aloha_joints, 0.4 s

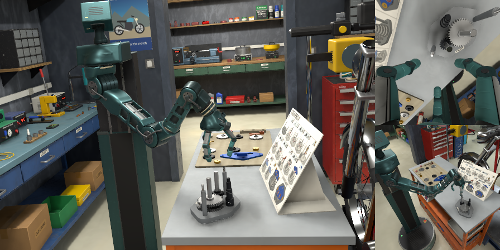R joints -58 52 88 23 -104 155, 332 483 173, 1 0 -100, 10 -99 0, 81, tips 0 -49 152, 42 24 152, -43 25 152. Torso joints 658. Base. Camera 1725 609 633, -96 -15 -24, -13 99 -9
[-1.015, 0.901, 1.530, 0.410, -1.822, 2.710, 0.55, 0.000, -0.049, 0.152, 0.042, 0.024, 0.152, -0.043, 0.025, 0.152, 0.658, 0.000, 0.000, 0.000]

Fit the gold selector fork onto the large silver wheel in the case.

[-1.179, 0.871, 1.594, 0.509, -1.896, 2.637, 0.40, 0.000, -0.036, 0.152, 0.032, 0.018, 0.152, -0.032, 0.019, 0.152, 0.658, 0.000, 0.000, 0.000]
